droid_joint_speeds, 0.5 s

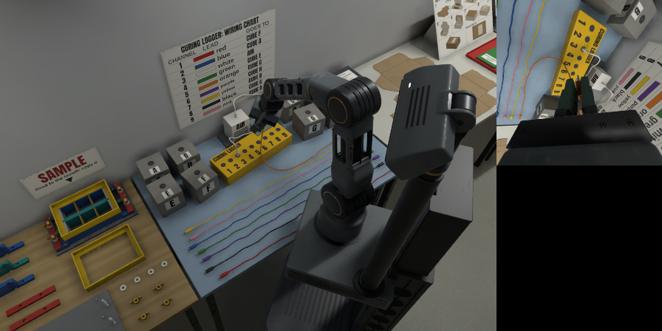R joints 38 4 122 20 39 33, 403 -214 278, 35 -1 -94, 93 9 35, 10. Torso joints 549. Base. Camera 79 667 1242, 24 -57 -78, -94 -34 -4

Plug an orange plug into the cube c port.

[0.21, -0.13, -0.03, -0.65, -0.08, -0.05, 1.00, 0.000, 0.000, 0.000, 0.000]
